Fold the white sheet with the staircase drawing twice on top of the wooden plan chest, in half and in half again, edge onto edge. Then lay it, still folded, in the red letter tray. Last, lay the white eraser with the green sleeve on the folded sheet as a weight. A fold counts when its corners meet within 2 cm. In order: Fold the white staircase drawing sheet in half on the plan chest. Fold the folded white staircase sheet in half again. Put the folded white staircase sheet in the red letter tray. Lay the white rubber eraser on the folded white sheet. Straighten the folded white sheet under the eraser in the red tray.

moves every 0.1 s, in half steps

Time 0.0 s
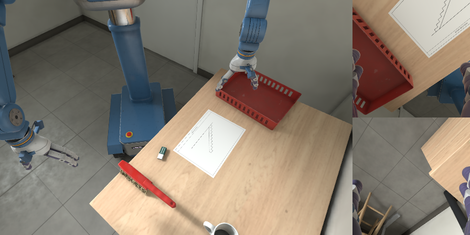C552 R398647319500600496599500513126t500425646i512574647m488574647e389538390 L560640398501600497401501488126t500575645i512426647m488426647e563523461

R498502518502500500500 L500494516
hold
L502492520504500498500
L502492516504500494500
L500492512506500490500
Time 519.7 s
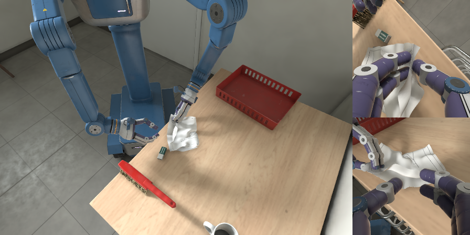C552 R476675368591540510506513401022t500480646i512519647m488519646e409576395 L499684393449560438476559577000t500509647i512492648m488494648e539570420

hold
hold
hold
R506496498512506500500t500493500i500507500m500507500 L502494504494500504500
R512496490526512500500 L504492506490500508500
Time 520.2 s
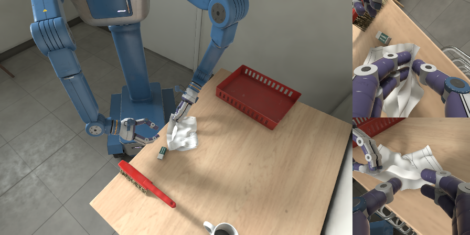C552 R476676367591540510503519402028t500477646i512522647m488522646e409577395 L499684394447558438476560576000t500509647i512492648m488494648e541570421

R514496488530514500500 L506492506488500510500
R514496488530514502500 L506492504488500510500
R514496488528512502500 L506492504486500510500
R514496488530514500500 L506490504486500512500
R514496488528514500500 L506490506488500512500
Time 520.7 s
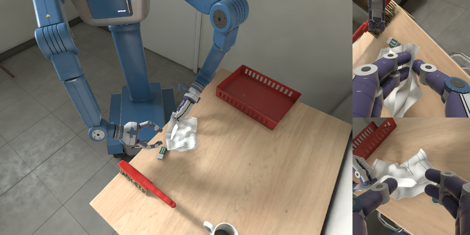C552 R480676362592538510491545411035t500473646i512526647m488526646e409581396 L501681394442545432469566569000t500509647i512492648m488494648e543575423

R512496490526512500500 L504492506488500510500
R506494496516508500500 L502496504
hold
R500494508 L500498504
hold
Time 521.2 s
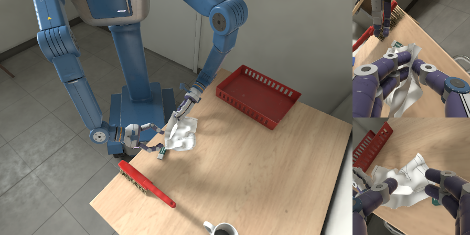C552 R482676360592537509486554417035t500473646i512526647m488526646e409584397 L501681394441540430467567566000t500509647i512492648m488494648e543578424

hold
hold
L502504512506496496500
L502508518514492492500
L500510520518490488500
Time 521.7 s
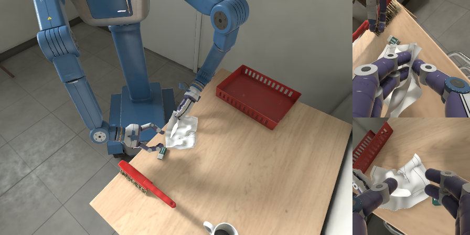C552 R482676360592537509486553417035t500473646i512526647m488526646e409584397 L501682396445547431467564569000t500509647i512492648m488494648e544577424

L498512518518490488500
L494518514518492488500
L490520508520494488500
L488520504520496488500
L486518502516496490500
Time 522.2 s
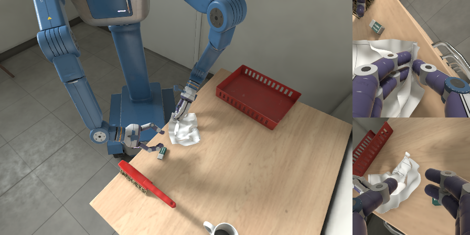C552 R482676360592537509487553417035t500473646i512526647m488526646e409584397 L500688398456563437469555577000t500509647i512492648m488494648e540573421

L490512502510498494500
L496504504
hold
hold
hold
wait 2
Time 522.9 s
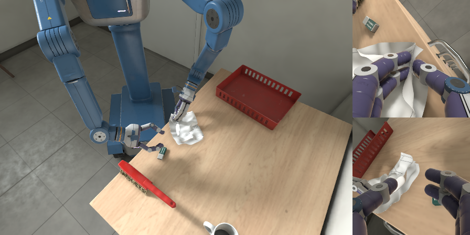C552 R482676360592537509487553417035t500473646i512526647m488526646e409584397 L499689398457566438470554579000t500509647i512492648m488494648e537573418

R500494508m500501500 L500498502
R508502512498498500500t500496500i500504500m500504500 L496498500
R514510516496496502500m500504500 L490498498500502502500
R518514518494496502500 L486500496
R518514518494496502500 L486500496502502500500
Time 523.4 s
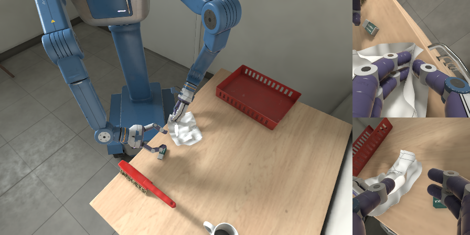C552 R484679361592539510488551415043t500470646i512529647m488529647e410587398 L497689397456566439470553579000t500509647i512492648m488494648e535573417

R516510518496496502500 L486498496502502500500
R514508518496498502500 L488498496500502502500
R508500514 L492498500
L496498502500502500500
hold
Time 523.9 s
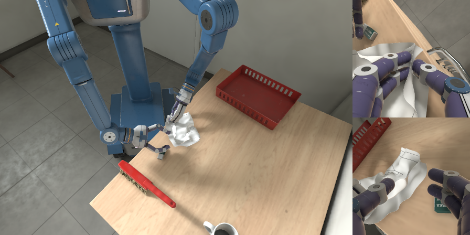C552 R488682363591541511488549413043t500469646i512530647m488530647e411591400 L495689396455566440471553580000t500509647i512492648m488494648e532573415

hold
R510496510508504500500
R522498510516508500500
R528498512518510502500
R528496514518510502500
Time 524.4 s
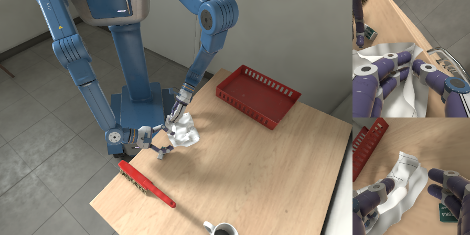C552 R492684363591540510484556419043t500469646i512530647m488530647e412595402 L495689396455566440471553580000t500509647i512492648m488494648e532572415

R526494516512506500500
R514492516
R502490516
hold
R494484516500500500500
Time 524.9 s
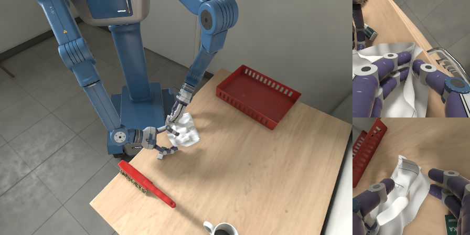C552 R497685363591540510482561423043t500469646i512530647m488530647e413601406 L495689396455566440471553580000t500509647i512492648m488494648e532572415

hold
hold
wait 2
R496486518500504498500 L498500502
R498488518500508500500 L494500502500502500500
R500490518500508500500 L492498502500504500500
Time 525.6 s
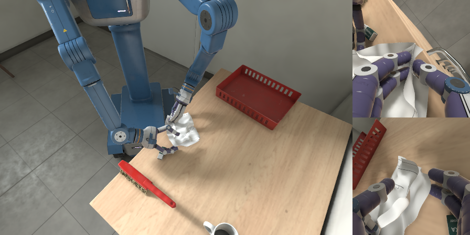C552 R497685363591540508480561423043t500469646i512530647m488530647e414599405 L494689396455566440471553580000t500509647i512492648m488494648e532573415

R500492516500508500500 L490498500500504500500
R500492516500508500500 L490498500500504500500
R500490514500508500500 L492498500
hold
hold
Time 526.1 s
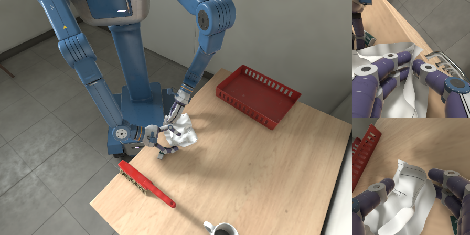C552 R498686363591541502474561425043t500469646i512530647m488530647e416596404 L492689395453566442474553581000t500509647i512492648m488494648e530572414

hold
Rt500506500i500494500m500495500
R496488514
R496486514t500506500i500494500m500495500
Rt500506500i500494500m500495500
R496486512t500506500i500494500m500495500
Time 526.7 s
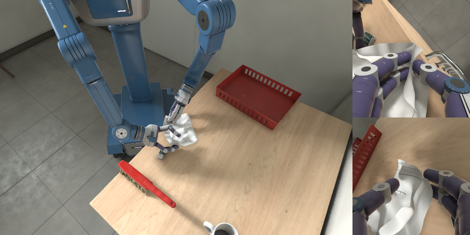C552 R498686363591541502474561425032t500476646i512524647m488525646e416595404 L492689395453566442474553581000t500509647i512492648m488494648e530572414

Rt500506500i500494500m500495500
Rt500506500i500494500m500495500
Rt500506500i500494500m500495500
Rt500506500i500494500m500495500
Rt500506500i500494500m500495500
